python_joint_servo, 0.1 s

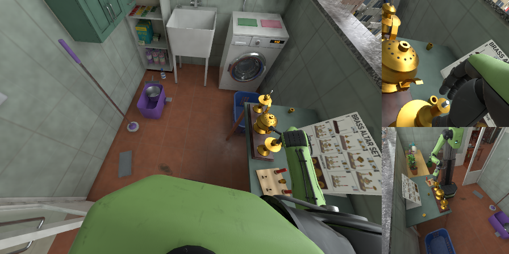R joints -3 35 108 -76 54, 462 -413 265, 6 -10 -99, 72 -69 11, 36, tips 15 21 124, 23 72 125, 6 73 125, -10 40 65. Torso joints 852. Base. Camera 114 11 888, 47 9 -88, 18 -98 0
arm.servo_j([-0.055, 0.615, 1.877, -1.334, 0.949])
arm.gripper.move(0.036)
arm.move_thumb(0.015, 0.021, 0.124)
arm.move_index(0.023, 0.072, 0.125)
arm.move_middle(0.006, 0.073, 0.125)
arm.move_ring(-0.010, 0.040, 0.065)
torso.move(0.852)
base.move(0.000, 0.000, 0.000)

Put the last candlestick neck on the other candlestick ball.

arm.servo_j([-0.034, 0.631, 1.935, -1.451, 0.993])
arm.gripper.move(0.038)
arm.move_thumb(0.015, 0.020, 0.124)
arm.move_index(0.024, 0.073, 0.125)
arm.move_middle(0.007, 0.074, 0.126)
arm.move_ring(-0.010, 0.040, 0.066)
